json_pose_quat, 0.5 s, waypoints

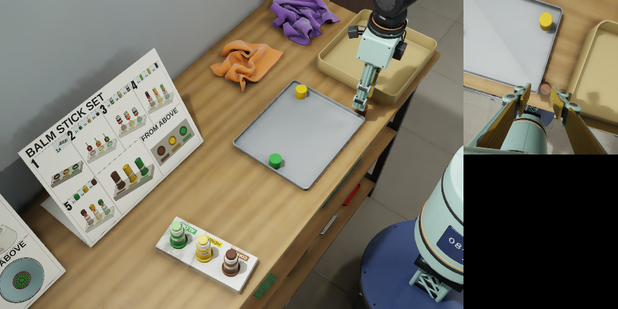R 7 -428 88, 3 0 -100, -99 -15 -3, 50. Camera 1027 -110 1194, -47 -35 -81, -61 79 1
{"arm": {"position": [0.007, -0.428, 0.088], "rotation": [0.011, -0.758, 0.652, -0.013], "gripper": 0.050}}

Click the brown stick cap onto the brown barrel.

{"arm": {"position": [-0.007, -0.426, 0.044], "rotation": [0.000, -0.758, 0.652, 0.000]}}
